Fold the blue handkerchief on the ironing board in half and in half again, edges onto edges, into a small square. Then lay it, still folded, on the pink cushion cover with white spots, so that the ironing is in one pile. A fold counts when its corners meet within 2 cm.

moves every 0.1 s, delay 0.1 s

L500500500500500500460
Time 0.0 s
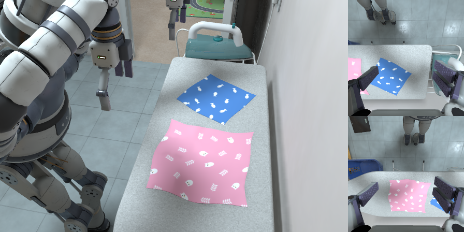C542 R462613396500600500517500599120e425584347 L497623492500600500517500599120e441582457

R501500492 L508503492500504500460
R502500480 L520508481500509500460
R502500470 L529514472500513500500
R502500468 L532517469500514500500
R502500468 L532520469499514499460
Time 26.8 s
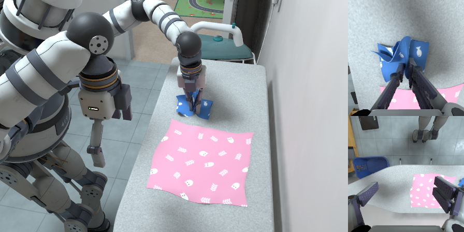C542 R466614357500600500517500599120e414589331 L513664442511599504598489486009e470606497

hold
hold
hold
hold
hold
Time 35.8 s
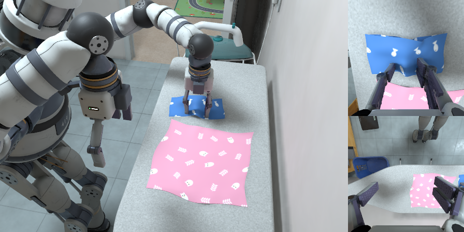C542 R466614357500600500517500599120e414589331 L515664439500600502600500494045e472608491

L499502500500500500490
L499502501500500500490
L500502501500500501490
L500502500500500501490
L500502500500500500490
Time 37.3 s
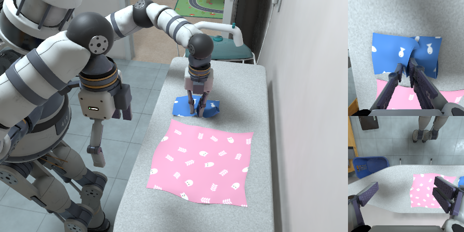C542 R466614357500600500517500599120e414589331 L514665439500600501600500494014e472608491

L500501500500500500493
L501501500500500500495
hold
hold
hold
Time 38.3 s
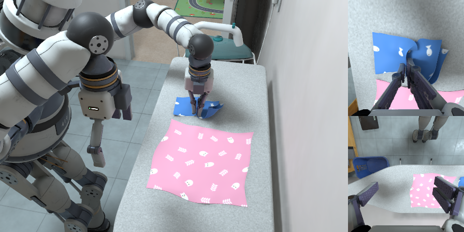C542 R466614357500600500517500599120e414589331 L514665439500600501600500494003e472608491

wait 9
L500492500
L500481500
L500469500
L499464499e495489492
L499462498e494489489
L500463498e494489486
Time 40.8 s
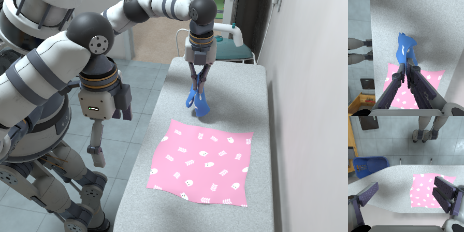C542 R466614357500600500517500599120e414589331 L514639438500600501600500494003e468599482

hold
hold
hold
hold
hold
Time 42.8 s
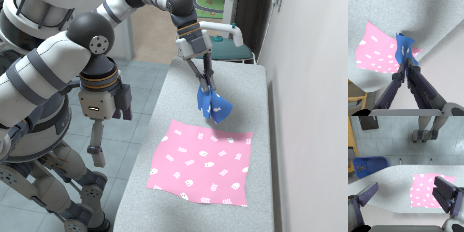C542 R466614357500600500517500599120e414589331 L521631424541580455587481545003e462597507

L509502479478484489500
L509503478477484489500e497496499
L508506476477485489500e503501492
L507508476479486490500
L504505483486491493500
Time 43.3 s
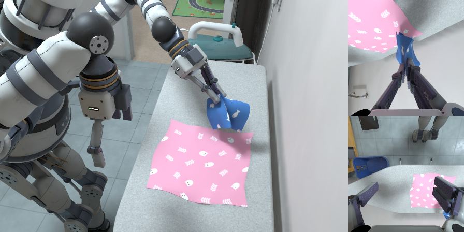C542 R466614357500600500517500599120e414589331 L527633412570547446565489575003e463597506

hold
hold
hold
hold
hold
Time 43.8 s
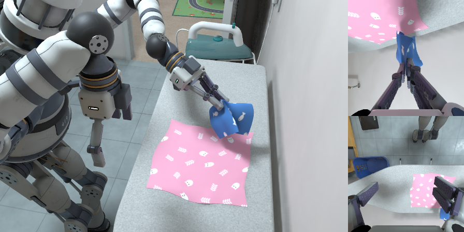C542 R466614357500600500517500599120e414589331 L527634410573542446562491578003e464598505

hold
hold
hold
hold
hold
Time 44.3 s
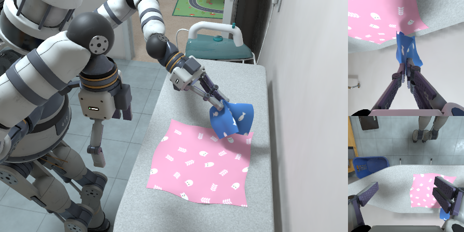C542 R466614357500600500517500599120e414589331 L527634410573542446562491578003e464598505

hold
hold
R503502504504496494460 L496496503499504500500
R507504509507492487460 L492491506498508500500
R511505514511489480460e489522476 L487486509496513500500
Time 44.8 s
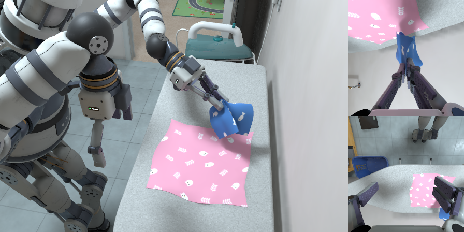C542 R467614358505600504513496599120e412591328 L526633411571541443565492576003e463598508

R514506517514487477500e492535470 L485484510496515500500
R515507518516485475500e493543468 L485482511496517500500e487501529
R514507518516484474460e487542470 L484481511495517500500e488504528
R514506518516484473460 L484480512495517500500e493512527
R514506518516485474460 L484481512495517500500
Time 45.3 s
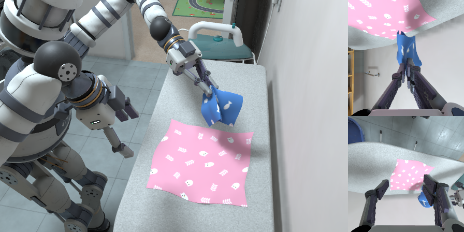C542 R474618367540586532483473595080e407609314 L518624416554536424582496557003e457600522

R514506518517485474460 L484481511495517500500
R513506518517484473460 L484481511495518500500
R513505518516484473460 L483481512495518500500
R513505518516484473477 L483481512495518500500
R512505518516484474500 L483481512495518500500
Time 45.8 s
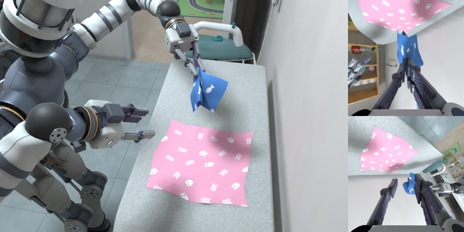C542 R481621377558550565444465576032e397625307 L510614422530530409595499531003e459615531

R511506517516484474500 L484482512495518500500
R512506517516485473500 L486484510495515500500
R513506517516485473500 L489487508496512500500
R513506516516486474500 L493493504498508500500
R513506515516486474500 L497498501499504500500
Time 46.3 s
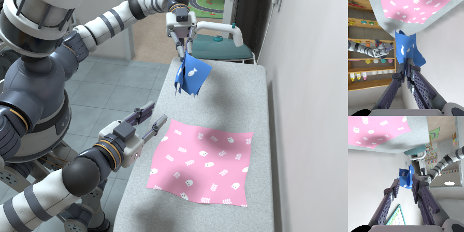C542 R486623386548503588414480547030e401637307 L503606427507523403600500507003e461621532

R511505513514488477500
R508504511512490482500 L500500500
R504502506507495490500
R501501503503498496500
R500500500501500499500
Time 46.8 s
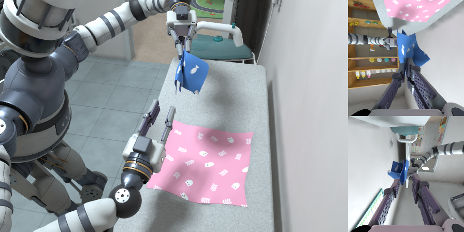C542 R490625391530475592405500530030e412648311 L503606427505522403600500506003e461621531

hold
hold
hold
hold
hold
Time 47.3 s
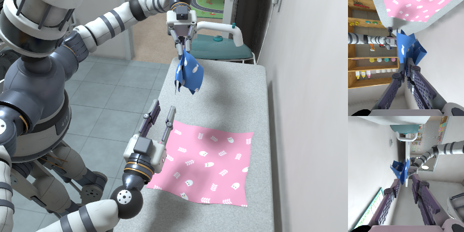C542 R490625391529474592405500531030e412649311 L503606427505522403600500506003e461621531

hold
hold
hold
hold
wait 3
R507502511502500499510
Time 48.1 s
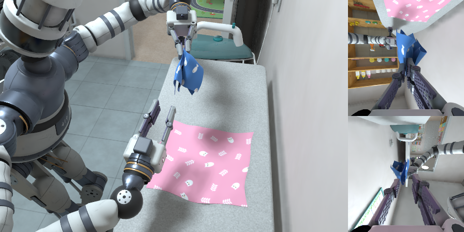C542 R490625391529474592405500531030e412649311 L503606427505522403600500506003e461621531

R513503521505500498500
R515501527507500498500
R512497527507500498500
R509493527
R508492525
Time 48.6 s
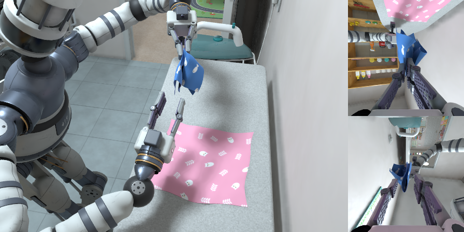C542 R496625403528465590405500530040e423655317 L503606427505522403600500506003e461621531

R507491521
R507492518
R506493515
R504495513
R502497508
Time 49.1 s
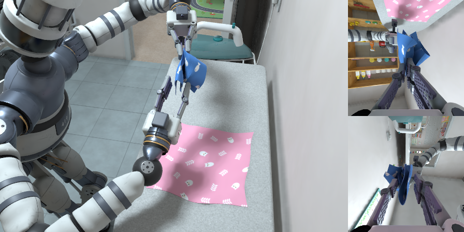C542 R499621413528465589405500530040e430654322 L503606427505522403600500506003e461621531

hold
hold
hold
hold
hold
R500500500501500500500
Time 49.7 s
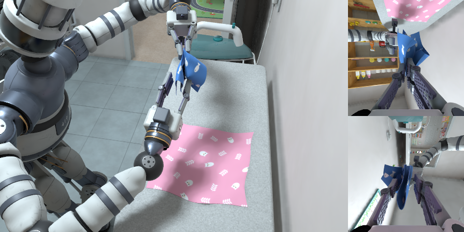C542 R499621414528465589405500530040e431654322 L503606427505522403600500506003e461621531

hold
R500500500
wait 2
R500500499500500500460
hold
R500501498
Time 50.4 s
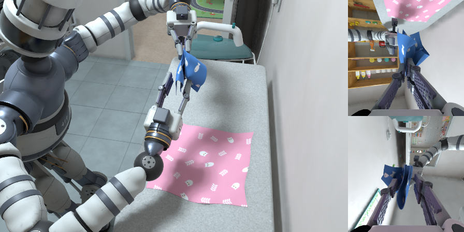C542 R499621414528464589405500530040e430655322 L503606427505522403600500506003e461621531

hold
hold
hold
hold
hold
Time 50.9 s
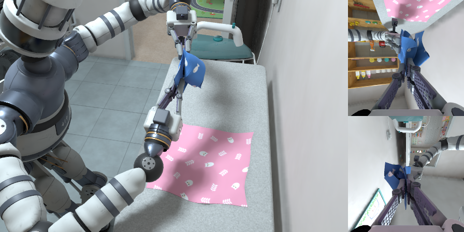C542 R499621413528464589405500530003e430655322 L503606427505522403600500506003e461621531

hold
hold
hold
hold
hold
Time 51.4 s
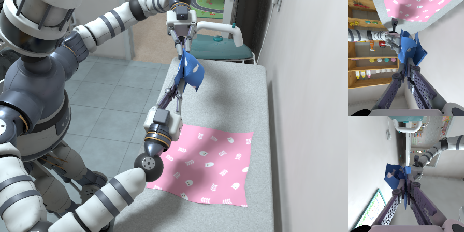C542 R499621413528464589405500530003e430655322 L503606427505522403600500506003e461621531

hold
hold
L500500500500500500531
hold
hold
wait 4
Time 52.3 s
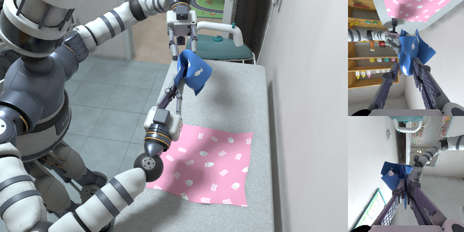C542 R499621413528464589405500530003e430655322 L503606427505522403600500506034e461621531

hold
hold
hold
R499499499496500501500 L499498509
R499497497492501501500 L498496520
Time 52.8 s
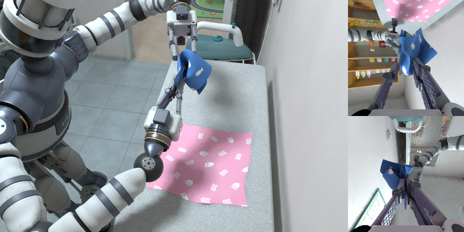C542 R499621413528464589405500530003e430654322 L503606428505522403600500505034e461622532

R499495495486502502500 L497492531
R499494493482502504500 L496492537
R498492490476503505500 L496491540
R498492488472503505500 L496491540
R499491488470504506500 L496490540
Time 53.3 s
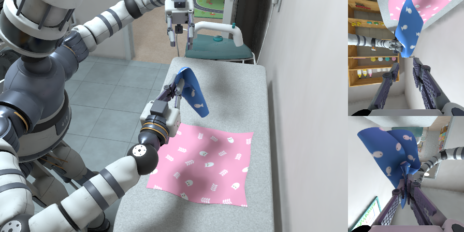C542 R498618410533493594406505533003e425630316 L501602445506522403600500506034e453623541

R499492488470504506500 L497491540
R499492490470504506500 L497492537
R499493490470504506500 L497493533e493505507
R500493491469505506500 L498494526e495503504
R499494491469505505500e503463526 L499496519
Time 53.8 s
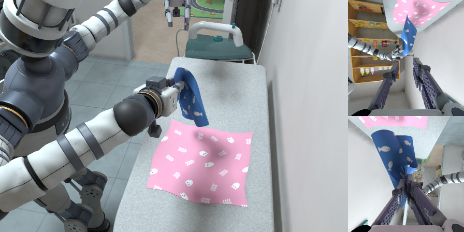C542 R498615404537543582407514534003e420602324 L498598463506522403600500506034e447625546

R499496492470504505500e510472527 L499497510
R500498492470504506500e516480528
R500499494470503506500e519482532
R500501495470503506500e519483535
R499502495470503506500e518483538
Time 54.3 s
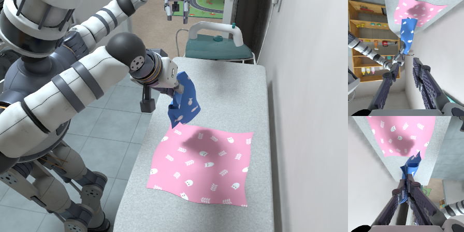C542 R498613399536581546408523531003e427591338 L498597467505522403600500506034e446625546

R499503495471503505500e514482540
R499503496473503505500e511484540
R500504497475503505500
R500503498480502504500
R500504500486500503500
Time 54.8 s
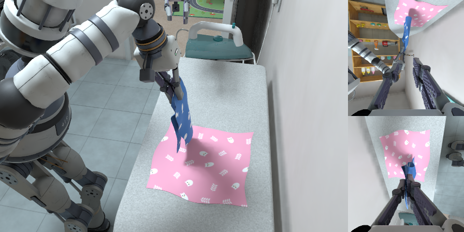C542 R498614395531595502408529525003e431584357 L498597467505522403600500506034e446625546

R500503501492500502500 L500500500
hold
hold
R499500500
hold
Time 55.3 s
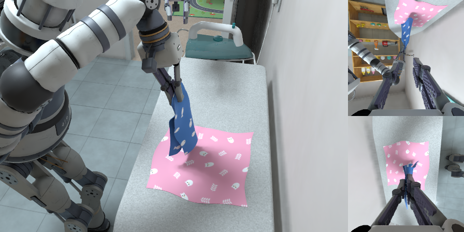C542 R498615395529596492407530523003e432584360 L498597467505522403600500506034e446625546

hold
hold
hold
hold
hold
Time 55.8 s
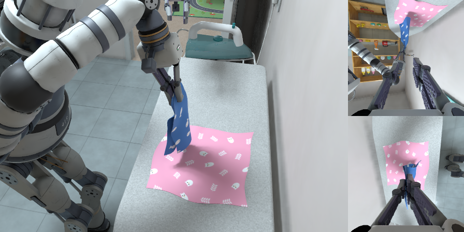C542 R498615395529596492407530523003e432584360 L498597467505522403600500506034e446625546

hold
hold
hold
hold
hold
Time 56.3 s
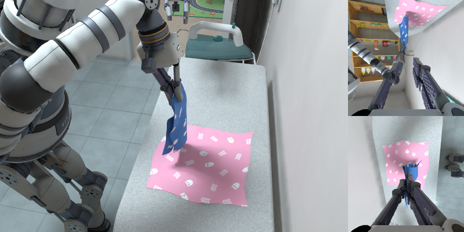C542 R498615395528596492407529523003e432584360 L498597467505522403600500506034e446625546

hold
hold
hold
hold
hold
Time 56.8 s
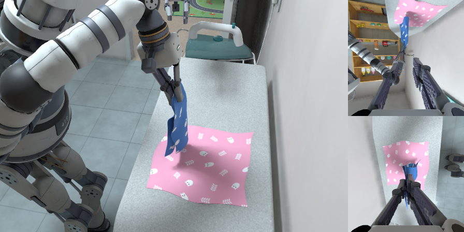C542 R498615395528596492407529523003e432584360 L498597467505522403600500506034e446625546

hold
hold
hold
hold
hold
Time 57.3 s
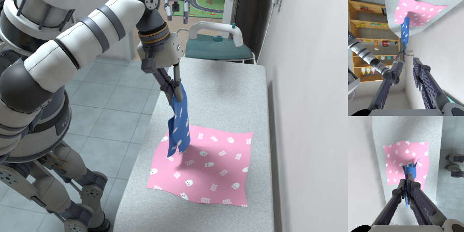C542 R498615395528596492407529523003e432584360 L498597467505522403600500506034e446625546

hold
hold
hold
hold
R502502500498500504500
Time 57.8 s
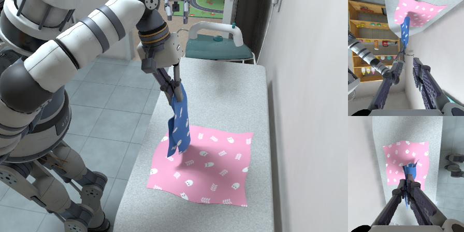C542 R498615395528596492407529523003e432584360 L498597467505522403600500506034e446625546

R504505499495501508500
R507509498492502510500
R508512498491502510500
R509514499492502508500
R511516500494501505500
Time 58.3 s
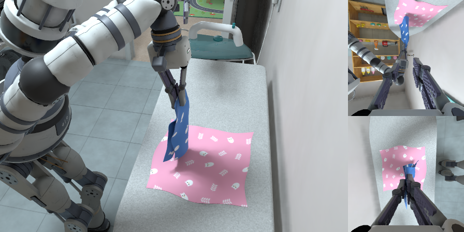C542 R501619395514597482404518523003e440588373 L498597467505522403600500506034e446625546

R514517502496501502500
R515516504
R515515506
R513513505
R509508503
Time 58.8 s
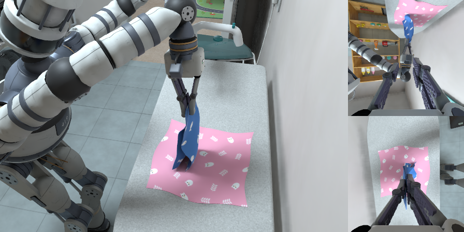C542 R507627396511597477404516523003e445594380 L498597467505522403600500506034e446625546

hold
R500500500500499499500
hold
R500500500
hold
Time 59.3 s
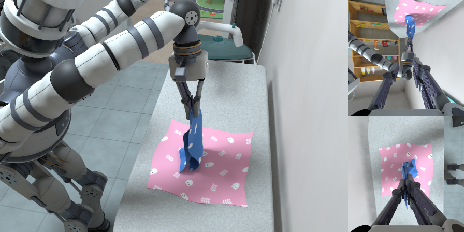C542 R509628397512597477404517522003e445594380 L498597467505522403600500505034e446625546

hold
hold
R508504499499501498500
R517509499498501497500
R522513498498501495500
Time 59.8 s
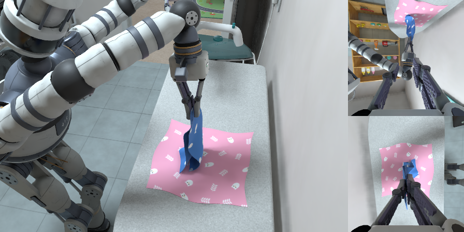C542 R511629397513596477404518523003e447597383 L498597467505522403600500506034e446625546

R524514498498500493500
R523514496498500492500
R522514496498500493500
R520514496498500494500
R517512497499500495500
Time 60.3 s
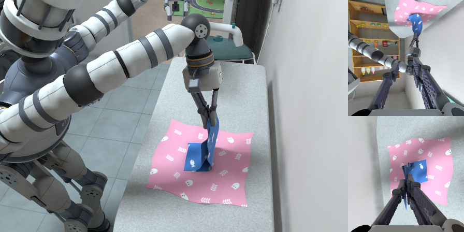C542 R522636395522594474407528523003e450602385 L498597467505522403600500506034e446625546

R511508498499500496500
hold
hold
R500499500
hold
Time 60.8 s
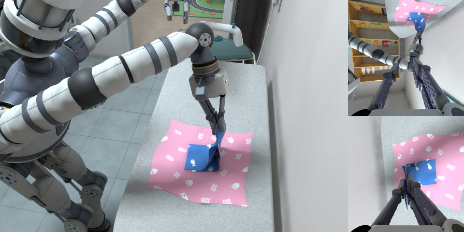C542 R526639395526593473408533523003e451603385 L498597467505522403600500506034e446625546

hold
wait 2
R503500501500495498500
R507500501500490497500
R508499501500488496500
R507500501500489496500e499496483
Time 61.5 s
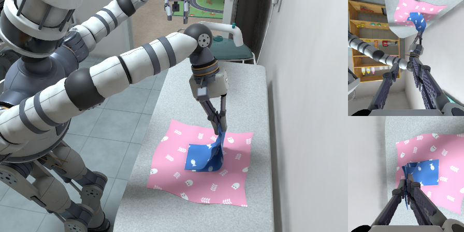C542 R528639395532592475407536513003e450601381 L498597467505522403600500505034e446625546

R504500501500493497500
hold
R500500501500499500500
R500500500
hold
hold
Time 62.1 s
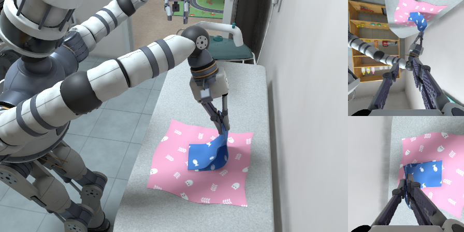C542 R529639395536591478408538507003e450600378 L498597467505522403600500506034e446625546

R500506499500499496500
R498513498501497492500
R493519495502497488500
R487522494504497486500
R480525494505497486500
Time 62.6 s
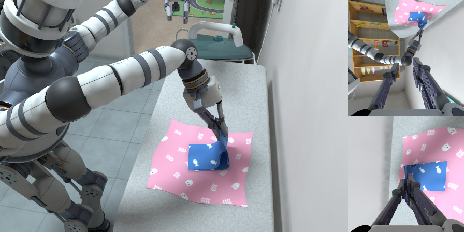C542 R527646394550584481415552505003e444595364 L498597467505522403600500505034e446625546

R476525494505497487500
R474524494505497488500e480494467
R475523495505497489500e484499472
R479520496504498490500
R484517497503498493500
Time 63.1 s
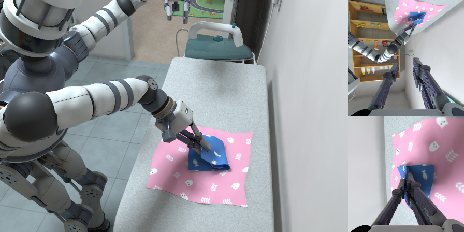C542 R514658391570571491429571507003e435592348 L498597467505522403600500505034e446625546

R491509498502498496500
hold
hold
hold
hold
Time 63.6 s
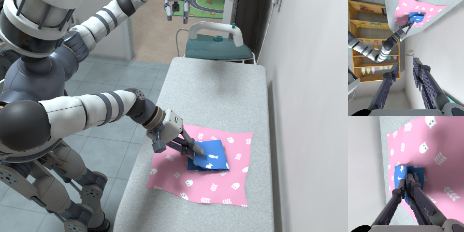C542 R513660390571570493431572506003e434593345 L498597467505522403600500506034e446625546

R498501501501500500500
R494503503502498500500
R492506503503496500500
R493508503504495500500
R495509501503496500500
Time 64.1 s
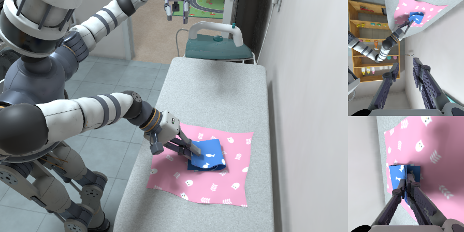C542 R510662391572570499430572506003e433594342 L498597467505522403600500506034e446625546

R498508501
hold
R500501501
hold
hold
R500501500
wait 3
